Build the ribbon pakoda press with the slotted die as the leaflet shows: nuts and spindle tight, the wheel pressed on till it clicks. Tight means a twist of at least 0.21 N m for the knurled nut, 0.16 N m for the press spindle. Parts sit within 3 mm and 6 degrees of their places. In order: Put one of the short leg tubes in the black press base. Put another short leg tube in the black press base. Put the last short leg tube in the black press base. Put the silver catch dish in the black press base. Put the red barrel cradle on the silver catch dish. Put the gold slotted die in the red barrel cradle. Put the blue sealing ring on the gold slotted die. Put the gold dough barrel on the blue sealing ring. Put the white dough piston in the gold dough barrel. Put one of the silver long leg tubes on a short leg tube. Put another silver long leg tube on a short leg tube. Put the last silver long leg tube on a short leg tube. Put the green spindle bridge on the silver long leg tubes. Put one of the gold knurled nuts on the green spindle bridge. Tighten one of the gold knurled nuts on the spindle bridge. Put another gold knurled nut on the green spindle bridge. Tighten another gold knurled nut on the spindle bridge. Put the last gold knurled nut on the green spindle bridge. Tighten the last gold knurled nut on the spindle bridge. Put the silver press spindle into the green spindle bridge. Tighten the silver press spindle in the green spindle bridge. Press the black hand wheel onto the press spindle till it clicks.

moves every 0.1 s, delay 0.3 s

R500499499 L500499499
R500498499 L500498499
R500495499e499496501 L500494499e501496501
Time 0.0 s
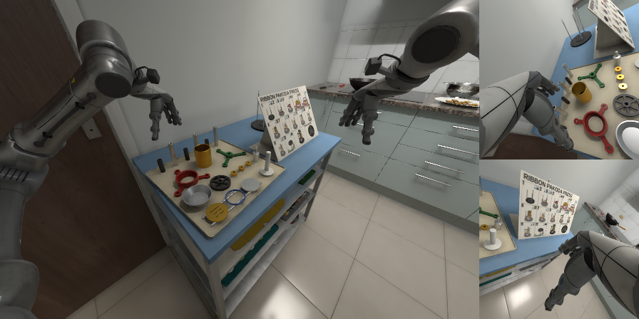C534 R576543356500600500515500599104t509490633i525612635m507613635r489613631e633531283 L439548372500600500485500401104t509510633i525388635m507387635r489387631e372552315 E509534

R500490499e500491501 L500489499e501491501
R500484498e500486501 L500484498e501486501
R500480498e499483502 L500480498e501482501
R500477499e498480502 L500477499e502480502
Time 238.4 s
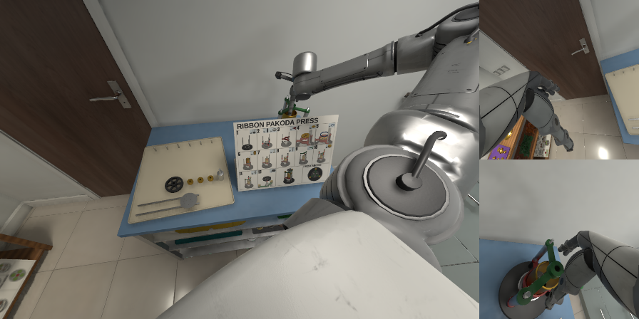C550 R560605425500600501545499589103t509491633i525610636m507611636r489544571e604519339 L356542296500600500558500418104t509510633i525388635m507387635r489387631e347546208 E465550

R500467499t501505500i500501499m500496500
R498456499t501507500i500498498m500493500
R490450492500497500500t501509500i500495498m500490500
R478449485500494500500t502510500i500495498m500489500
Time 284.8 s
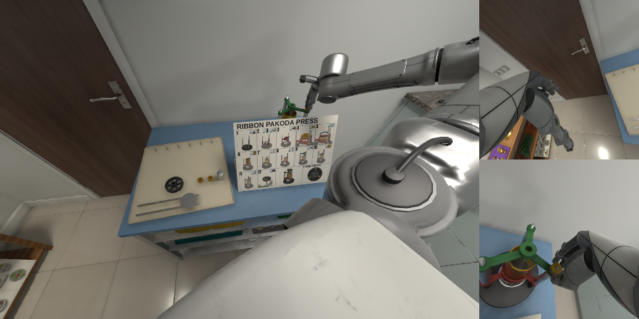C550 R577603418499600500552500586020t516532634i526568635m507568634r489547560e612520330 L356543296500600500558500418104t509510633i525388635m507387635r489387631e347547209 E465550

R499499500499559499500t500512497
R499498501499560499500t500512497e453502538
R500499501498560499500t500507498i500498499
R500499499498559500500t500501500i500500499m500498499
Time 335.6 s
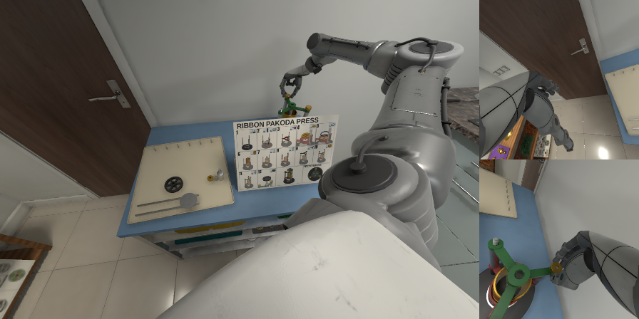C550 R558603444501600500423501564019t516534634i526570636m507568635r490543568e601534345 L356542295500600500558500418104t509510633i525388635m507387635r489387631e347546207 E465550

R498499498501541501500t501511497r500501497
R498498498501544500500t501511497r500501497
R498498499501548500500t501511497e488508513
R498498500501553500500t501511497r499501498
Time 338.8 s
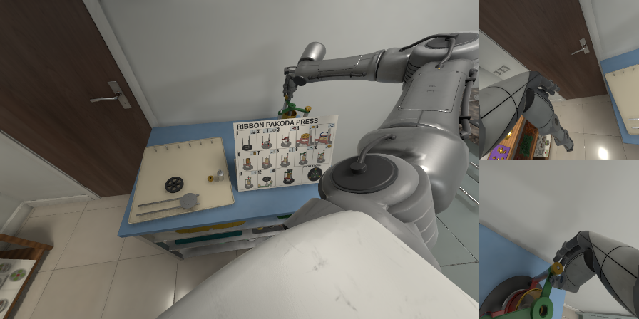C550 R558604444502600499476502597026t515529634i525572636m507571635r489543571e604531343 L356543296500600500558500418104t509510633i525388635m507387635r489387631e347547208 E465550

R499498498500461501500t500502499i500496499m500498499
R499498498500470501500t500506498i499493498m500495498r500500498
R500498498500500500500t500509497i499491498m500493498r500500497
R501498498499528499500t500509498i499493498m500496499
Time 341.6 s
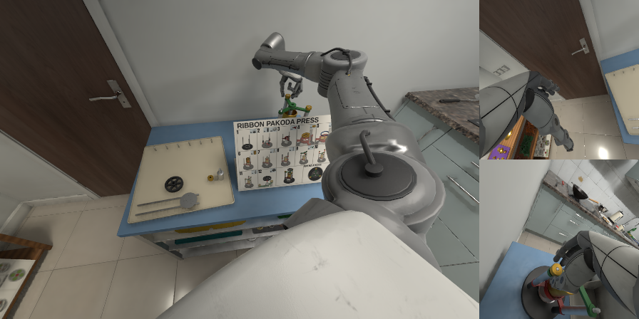C550 R558602444501600499598499482033t514525634i526575635m506575635r489544565e566546366 L356542295500600500558500418104t509510633i525388635m507387635r489387631e347546208 E465550

R501498498500446501500
R500498498500445501500e544480474
R499499498500445501500
R500499498501445501500
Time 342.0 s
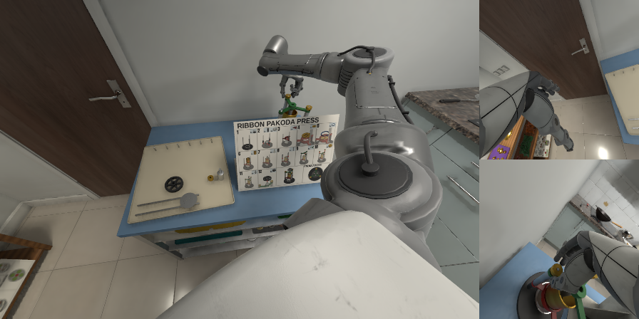C550 R558603444501600500592499538033t515526634i525575635m506575635r489543571e585541358 L356542295500600500558500418104t509510633i525388635m507387635r489387631e347546208 E465550

R501498498501446501500
R501497498500448501500t501504500i500496500m500496500
R501498498500452502500
R501498499500456502500t501504500i500495500m500496500
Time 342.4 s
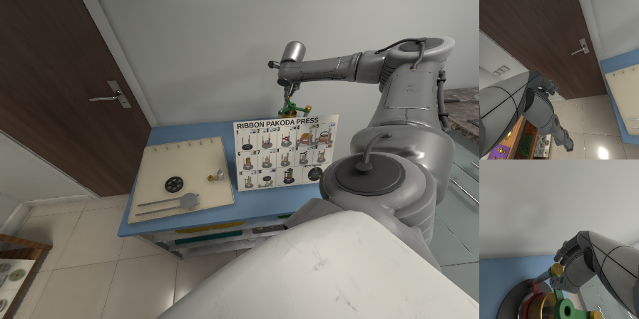C550 R558603444502600500536499593033t515526634i525575635m506575635r489543571e601533346 L356542295500600500558500418104t509510633i525388635m507387635r489387631e347546208 E465550

R501497500501459501500t501503500i500495500m500496500
R501497500501461501500t500503500i500495500m500496500
R501497499500462501500t500499500i500495500m500496500
R500497499500461501500i500500499m500496500
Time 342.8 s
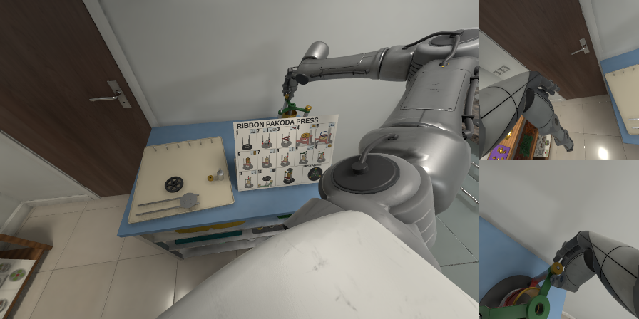C550 R558603444501600500468501595025t515530634i525571635m506571635r489543571e604531343 L356542296500600500558500418104t509510633i525388635m507387635r489387631e347546208 E465550

R499498498499462501500m500496500
R499498498499486501500t500503500i499495499m500500499
R500498497500518500500t501508499i499492499m500499499r500500498
R501498496500536499500t501513497i499492498m500498498r500500497
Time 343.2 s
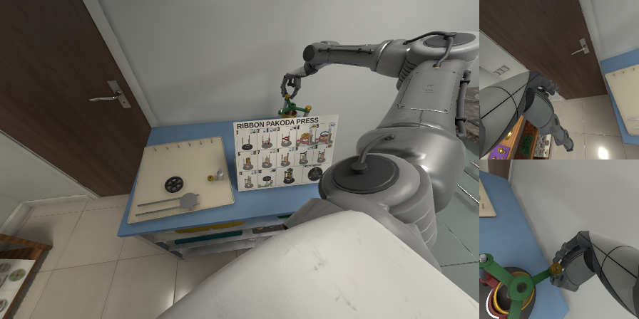C550 R558603444501600501422500562023t515530634i526571636m506567635r489543571e599536348 L356542296500600500558500418104t509510633i525388635m507387635r489387631e347546208 E465550

R500497496501539500500t501511497i499492498m500496499
R499498498501538501500t500508498i499491498m500494498r500500497
R499499499501539501500t500507498r500500497
R498499498501542500500t500508498
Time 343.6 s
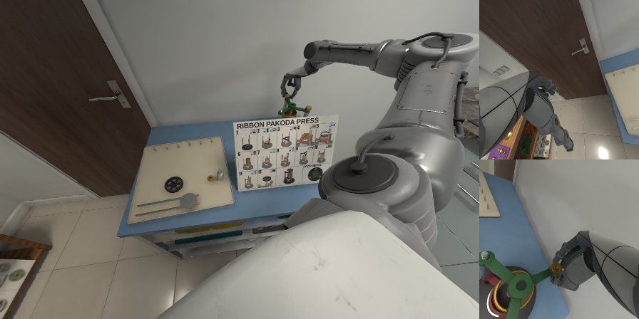C550 R558603444501600499440501580019t516533634i526569636m506568635r489543569e603531344 L356542295500600500558500418104t509510633i525388635m507387635r489387631e347546208 E465550

R498499498502545500500t500509498i498493498r500501497
R498499498502549500500t500510498m500495498r500501497e486511515
R499499499501553500500t500510497i498495498
R500498499501554499500t500510497r500501497
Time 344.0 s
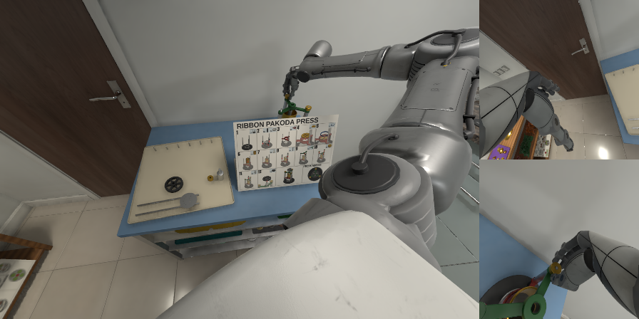C550 R558603444500600499494501600019t515532634i527567636m506567635r489543565e603532344 L356542296500600500558500418104t509510633i525388635m507387635r489387631e347546208 E465550

R501499499500555499500t501510497e461519530
R499498499500555500500t501511497r500501498
R498498499500555499500t501510498i499496499m500497499r500501499
R499498499500555498500t500504500i499499500m500499500e443519528
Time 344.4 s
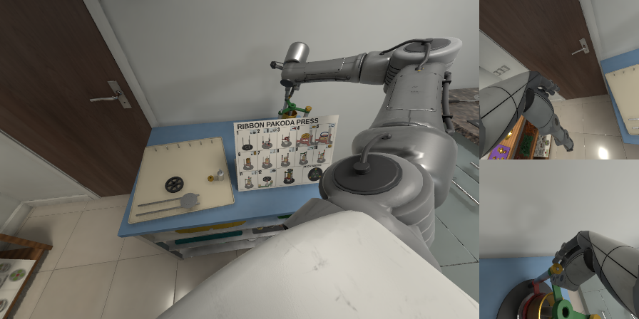C550 R558603444499600500566500575020t515531634i526567635m507567635r489545562e592539353 L356543296500600500558500418104t509510633i525388635m507387635r489387631e347546208 E465550

R499498500500553499500t500499500i500501500m500501500r500499501
R499499499500537499500m500501500r500499501
Rt500499500i500501500
R499498498500503499500t500499500i500501500m500500499
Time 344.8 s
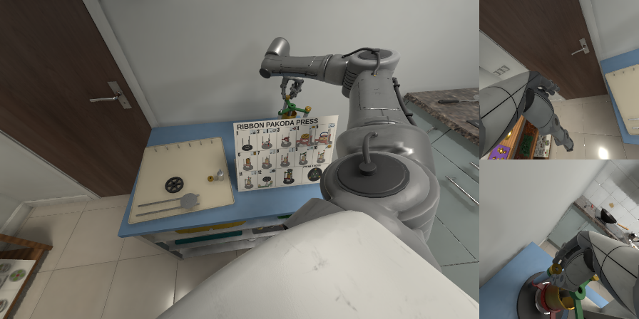C550 R558603444499600501600501505022t515529635i526567635m507567635r489546560e572546364 L356543295500600500558500418104t509510633i525388635m507387635r489387631e347546208 E465550

R500498498t500497500i500502500m500502500
Rt499495500i500507500m500507500r500499502
Rt499497500i500508500m500507500r500499506
Rt500499500i500505500m500505500
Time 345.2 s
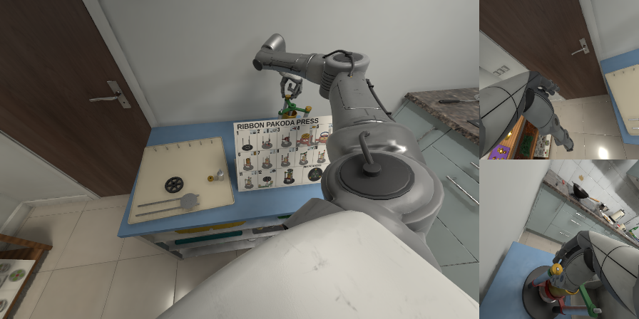C550 R558603444500600500598500482024t515529634i526569636m507569635r489545561e567547365 L356543295500600500558500418104t509510633i525388635m507387635r489387631e347546207 E465550

Rr500499506
R501498499500487500500r500500505
R501498499500464500500e535488487
R502498498500448500500
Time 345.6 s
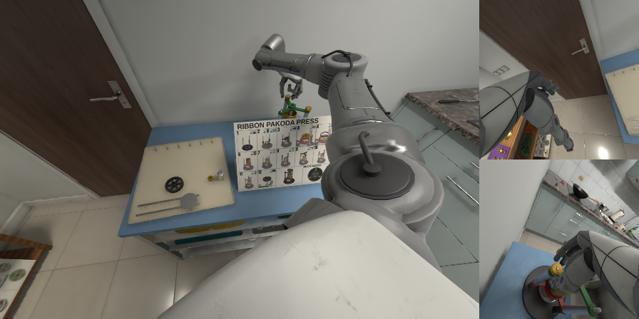C550 R558603444500600500598500482035t514525634i526576635m507576635r489544567e567547366 L356543295500600500558500418104t509510633i525388635m507387635r489387631e347546207 E465550

R501498497500443500500
R500498498500441501500
R500499498500441501500
R500498498500441501500e536480472
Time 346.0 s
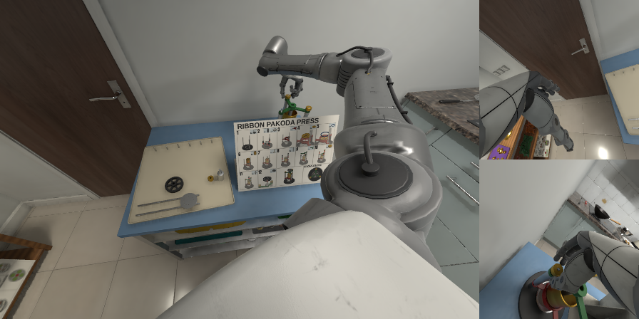C550 R558603444501600500593499536034t514526634i526576635m507576635r489544571e585541358 L357542295500600500558500418104t509510633i525388635m507387635r489387631e347546208 E465550

R500498498500441501500
R500497498500445502500
R501497498501452502500
R501497499501458502500
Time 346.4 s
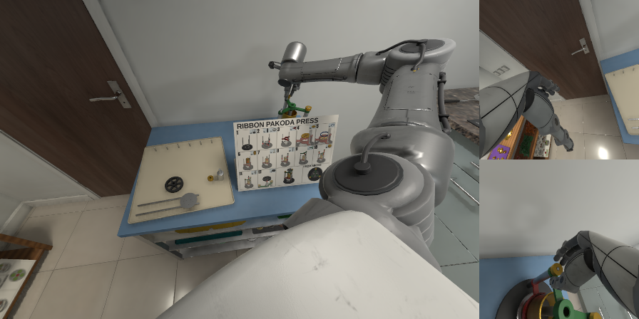C550 R557603444502600499533501595034t514526634i526576635m507576635r489544571e601533346 L356542296500600500558500418104t509510633i525388635m507387635r489387631e347546208 E465550

R501498500500461501500
R501497500500462501500
R500497500500462501500
R499497500500459501500e484525518
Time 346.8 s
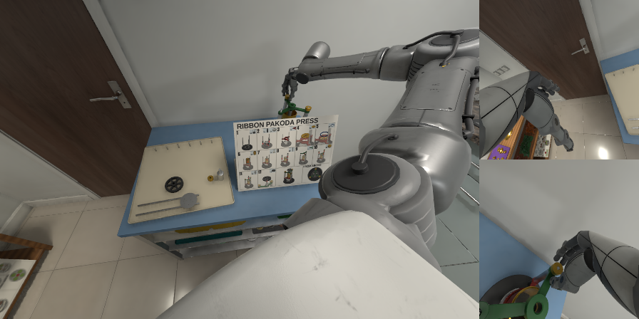C550 R558604444501600499465501594034t514526634i526576635m507576635r489544571e604531343 L356542296500600500558500418104t509510633i525388635m507387635r489387631e347546208 E465550

R500497499500452501500
R500499498499456501500
R498499498499475501500
R498499497499492500500t501503500i499497500m500498500
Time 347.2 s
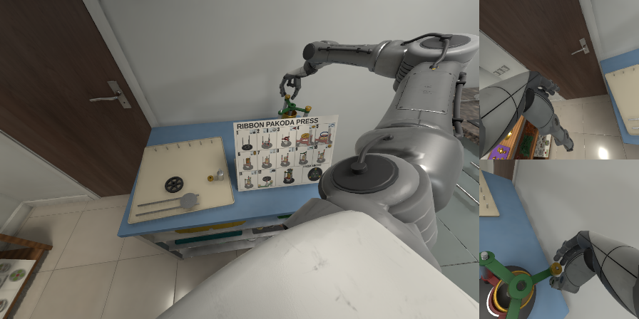C550 R558603444502600500418501557034t514526634i526576635m507576635r489544571e598539350 L356543296500600500558500418104t509510633i525388635m507387635r489387631e347546208 E465550

Rt501505500i499495500m500496500
Rt501505500i500495500m500496500
Rt501504500i500495500m500496500
Rt501504500i500495500m500496500
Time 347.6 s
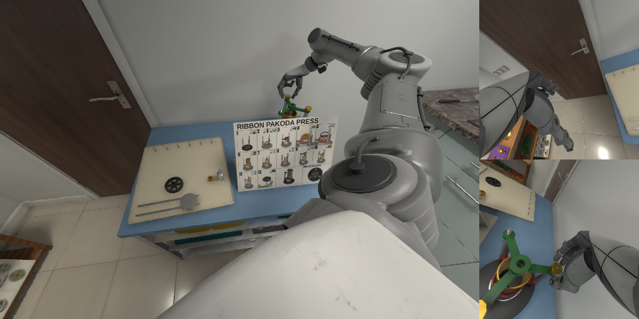C550 R558603444501600500404500528032t515527634i526574635m507575635r489544571e592543353 L356543295500600500558500418104t509510633i525388635m507387635r489387631e347546207 E465550

Rt501504500i500497500m500496500
Rt500499500i500500499m500496500
Rm500495500
R500499499500504500500t501506498i499496499m500499499
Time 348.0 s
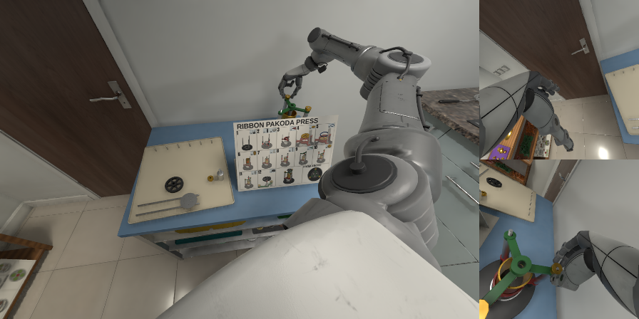C550 R558603444501600500404501529022t515531634i526569636m507570635r489544571e592543354 L356543296500600500558500418104t509510633i525388635m507387635r489387631e347546208 E465550

R501499499500514500500t502519495i499490498m500494497r500500498
R501498498501522500500t502523493i498488497m499492496r500500497
R500498497501526500500t502522493
R499498497501527500500t502524492i497486496m499490496r500500497
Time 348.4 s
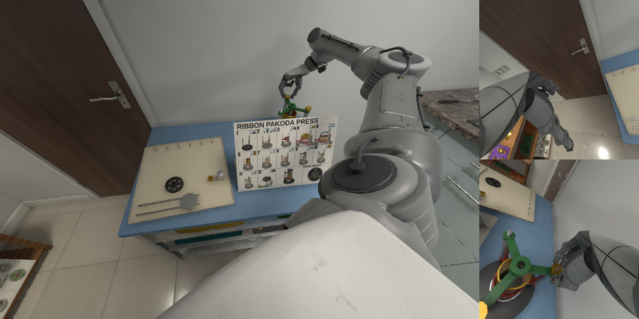C550 R558603444501600500406501533021t515531634i526569635m507567635r489544571e594542352 L356543295500600500558500418104t509510633i525388635m507387635r489387631e347546208 E465550

R499498498501526501500t502527490i497485495m500488495r500500497
R499498498501526501500t503530488i497483494m500487494
R499498498500527500500t503532487i497483494r500501497
R499498498500527500500t503532487r500501497
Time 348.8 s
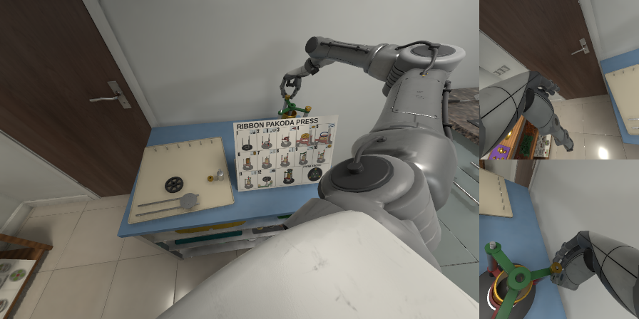C550 R558603444501600500425501566018t516533634i526568635m506567635r489544567e601536346 L356543295500600500558500418104t509510633i525388635m507387635r489387631e347546208 E465550

R498498498501527500500t503531487r500501497
R497498498502527500500t503531487r500501497
R497498498501527500500t503531487i496482493m500491496
R497498498501527500500t503532487r500501498
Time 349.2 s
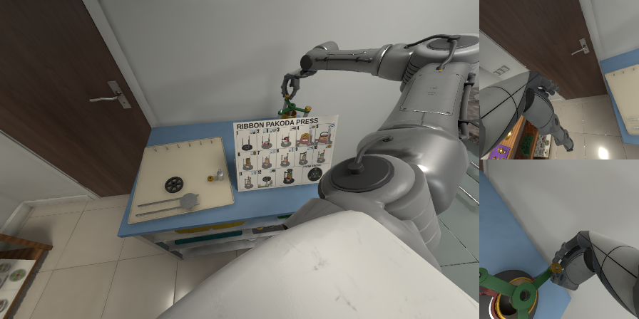C550 R558603444501600499455501589017t516534634i527568636m507565634r489545563e604532343 L356543295500600500558500418104t509510633i525388635m507387635r489387631e347546208 E465550

R499498499501527500500t503530487m500488495r500501499
R499498500501523500500t503530488i495484494
R500498500501513500500t503530487m499486494
Rt503531487
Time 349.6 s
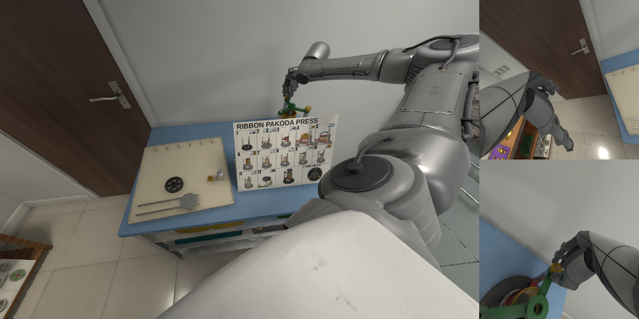C550 R558603444501600500491500600017t516534634i528567635m507567634r489546561e604534343 L356543296500600500558500418104t509510633i525388635m507387635r489387631e347546208 E465550

R501498500500502500500t503531487
Rt503531487
Rt503531487
Rt502520494i497491497m500491497
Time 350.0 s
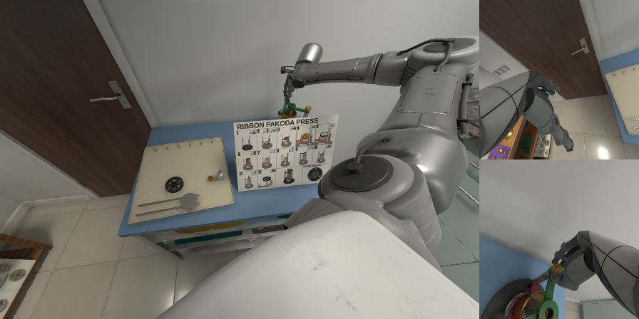C550 R557603444500600501507499600017t516533634i527566635m506568635r489547560e604534344 L356543296500600500558500418104t509510633i525388635m507387635r489387631e347546208 E465550

Rt500503499i499498499m500498499
Rt500499500i500501500m500501500
hold
Rt500501500i500501500m500501500
Rt500501500m500501500
Rt500498499i500504500m500504500
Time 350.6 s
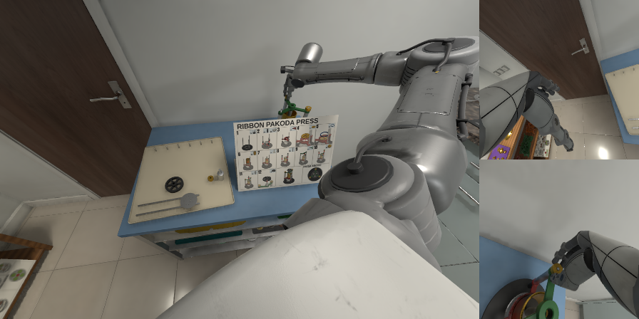C550 R558603444500600500507500600021t515531634i528567635m506568635r489547560e604534344 L356543296500600500558500418104t509510633i525388635m507387635r489387631e347546208 E465550

Rt499493499i500509500m500508500r500498504
Rt499491499i498510500m500508500r500497507
Rt499495500i498506500r500498508
Rr500499506
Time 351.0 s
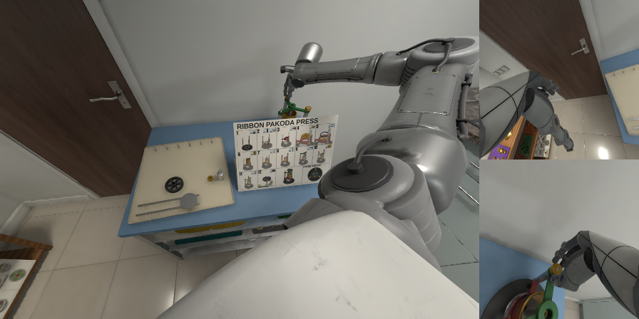C550 R558603444500600500508500600028t515528634i528572635m506573635r489546561e604534344 L356543296500600500558500418104t509510633i525388635m507387635r489387631e347546208 E465550

Rr500500504
R500495498t500501500
R500486498
R498475496t500499500i500502500m500502500r500500501
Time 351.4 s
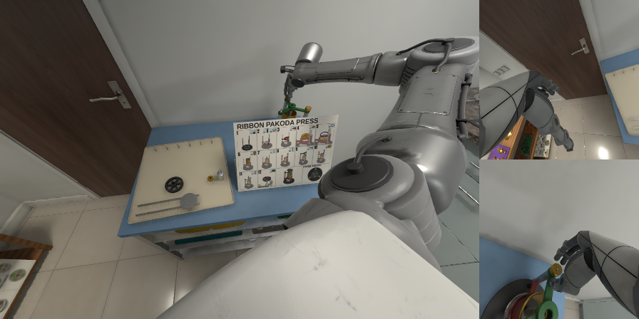C550 R558603444500600500508500600039t514523634i526578635m506578635r489544570e604534344 L356543296500600500558500418104t509510633i525388635m507387635r489387631e347546208 E465550

R492464492500498500500
R482461483500495500500
R469467469500493500500
R459478459499492500500
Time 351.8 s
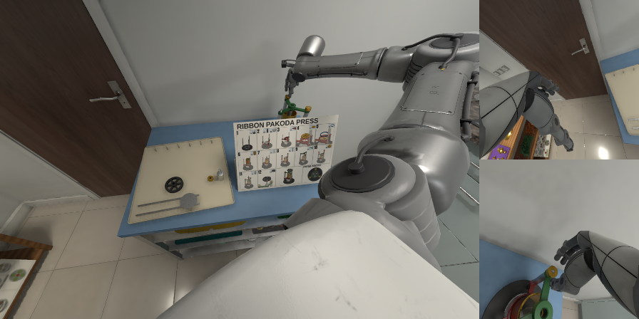C550 R556594443500600500507500600040t514523634i526579635m506579635r489544571e604531342 L356543295500600500558500418104t509510633i525388635m507387635r489387631e347546208 E465550

R454487454499490500500
R451494453499488500500
R451497453499487500500
R452499453499486500500e495500505
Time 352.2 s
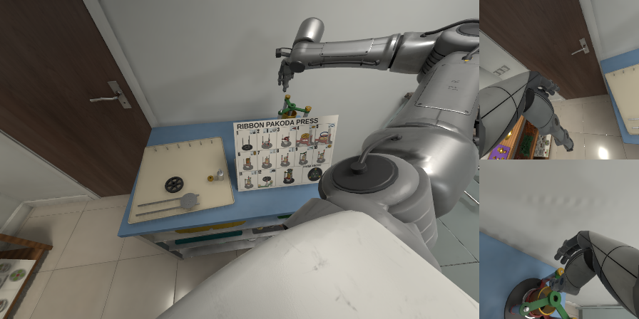C550 R541584428500600501495499600041t514522634i526580635m506580635r489544571e607526339 L356543296500600500558500418104t509510633i525388635m507387635r489387631e347546208 E465550

R451499452499486500500e493502508
R451498452499485501500e490504511
R451498452499484501500
R451499452499484500500
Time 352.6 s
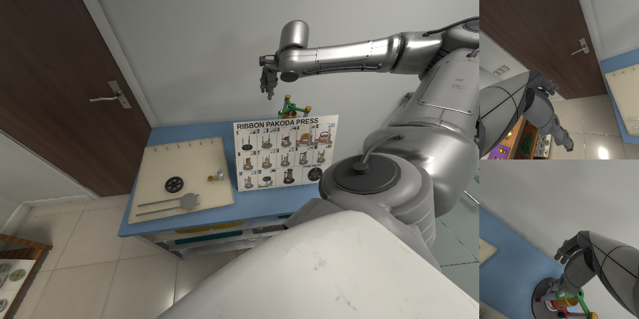C550 R520583408501600501476499597041t514522634i526580635m506580635r489544571e605525340 L356543296500600500558500418104t509510633i525388635m507387635r489387631e347546208 E465550

R451499452499485500500
R451499453499485501500
R451498453499486501500e468514526
R452499452499486500500e461515528
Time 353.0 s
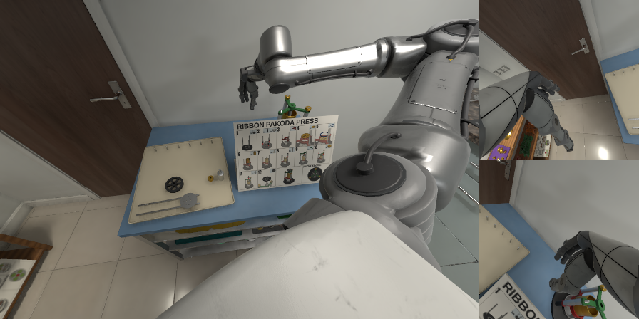C550 R499583388501600501455499589041t514522634i526580635m506580635r489544571e599529347 L356543296500600500558500418104t509510633i525388635m507387635r489387631e347546208 E465550

R452501452499487500500e455515528
R456505457499489500500e453539529
R466510467499492500500e451576523
R477515476499495501500e455593512 Le500502503
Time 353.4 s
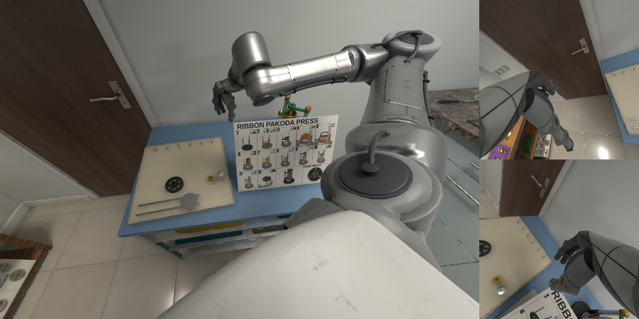C550 R479583368501600501438500578041t514522634i526580635m506580635r489544571e584535358 L356543296500600500558500418104t509510633i525388635m507387635r489387631e347546208 E465550

R483518480499496501500e457583501
R485528483500496500500e469563495
R488545487501496499500e487549490
R494560492500497500500
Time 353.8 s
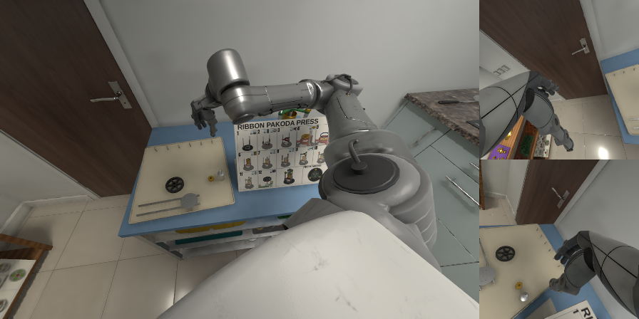C550 R467588356500600499430500572041t514522634i526580635m506580635r489544571e565568364 L356543295500600500558500418104t509510633i525388635m507387635r489387631e347547208 E465550

R499566496500498500500
R502567499
R502565500
R502560499
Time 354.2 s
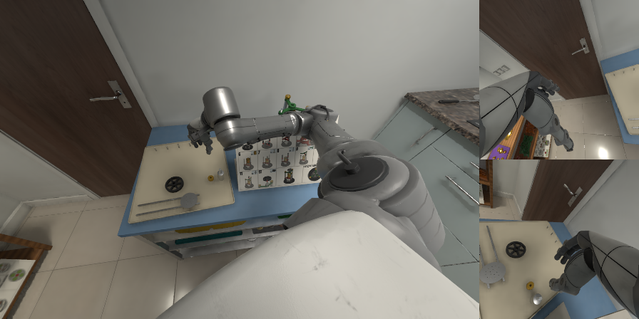C550 R463611353501600499427501568042t514522634i526580635m506580635r489544571e564587358 L356543295500600500558500418104t509510633i525388635m507387635r489387631e348546208 E465550

R502551499e510523482
R502540500
R502529501
R502518500
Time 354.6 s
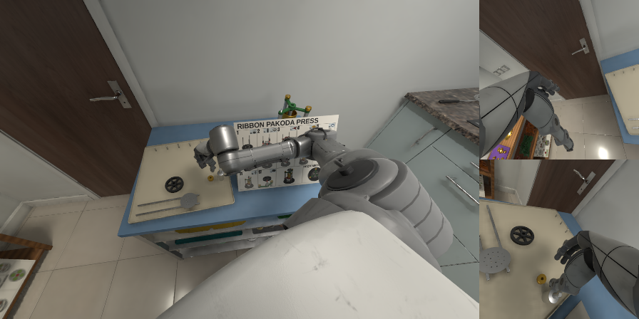C550 R463636352501600499427501568042t514522634i526580635m506580635r489544571e568600349 L356543296500600500558500418104t509510633i525388635m507387635r489387631e347546208 E465550

R502507499
R502502500
hold
hold
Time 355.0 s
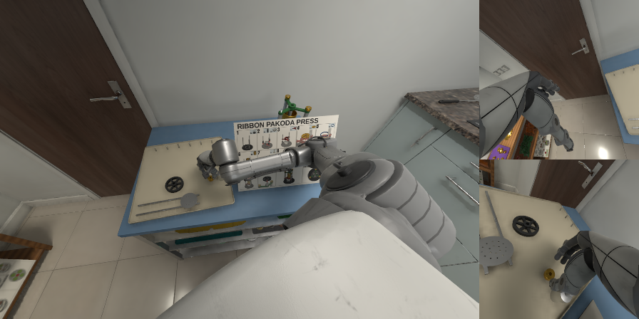C550 R463645352501600499427501568042t514522634i526580635m506580635r489544571e569604346 L356543296500600500558500418104t509510633i525388635m507387635r489387631e347547208 E465550

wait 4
R502508499
R502516499501499501500
R501518498
R501516499
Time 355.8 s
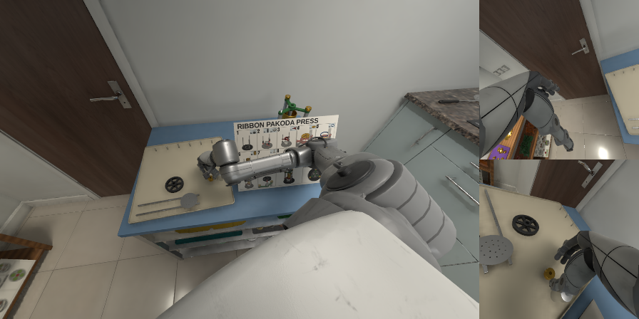C550 R463645353500600500427500568042t514522634i526580635m506580635r489544571e570605345 L356543296500600500558500418104t509510633i525388635m507387635r489387631e347547208 E465550

R501510499
hold
hold
Rt500501500i500499500
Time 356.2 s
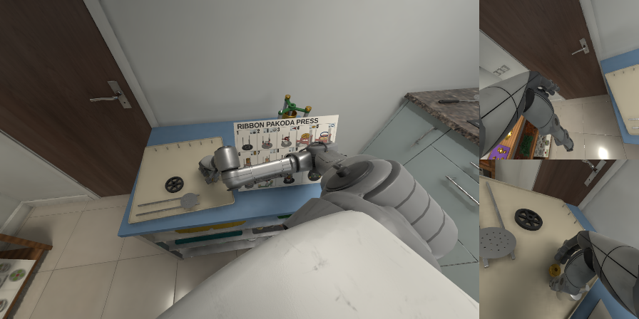C550 R463653353500600500426500568042t514522634i526580635m506580635r489544571e571608343 L356543296500600500558500418104t509510633i525388635m507387635r489387631e347547208 E465550

Rt501504500i500496500m500496500
hold
Rt501504500i500496500
Rt500503500i500496500m500496500
Rt500503500i500496500
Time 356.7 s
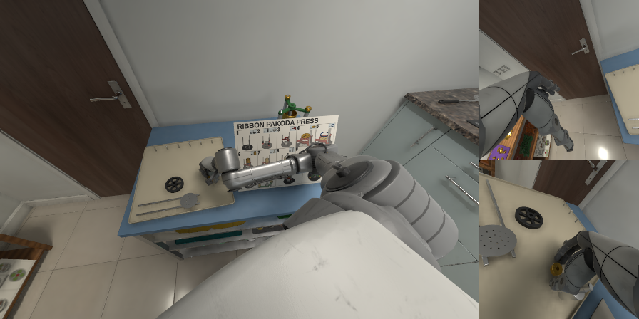C550 R463653352500600500426499568036t514525634i526577635m506577635r489544571e571608342 L356543296500600500558500418104t509510633i525388635m507387635r489387631e347547208 E465550

Rt500503500i500496500m500496500
Rt500503500i500496500m500496500
Rt500503500i500496500
Rt500503500i500496500m500496500
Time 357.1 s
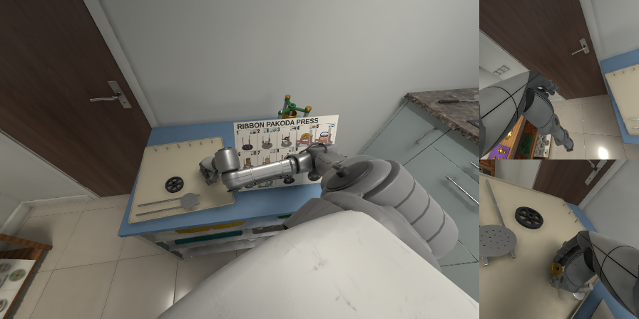C550 R463653352500600500426499568028t515528634i526572635m506573635r489544571e571608342 L356543296500600500558500418104t509510633i525388635m507387635r489387631e347547208 E465550

Rt500503500i500495500m500496500
Rt500499500i500501500m500499500
Rt500504499i499499499
Rt501509498i499497499m500498499r500500497
Rt501512497i499494498m500496498
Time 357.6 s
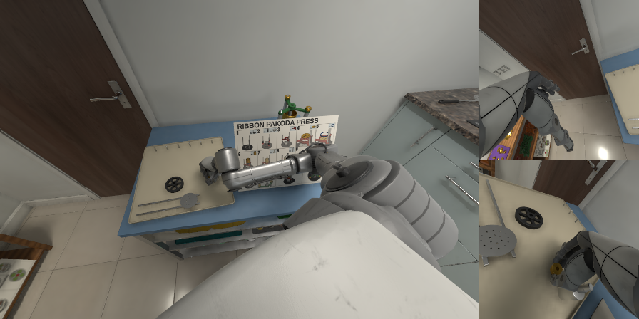C550 R463653352500600500426499568022t515530634i526568636m506569635r489544571e571608342 L356543296500600500558500418104t509510633i525388635m507387635r489387631e347547208 E465550

Rt501510497r500500497
Rt501510497i499494498m500495498r500500497
Rt500510498i499494499r500500497
Rt500510498r500500497
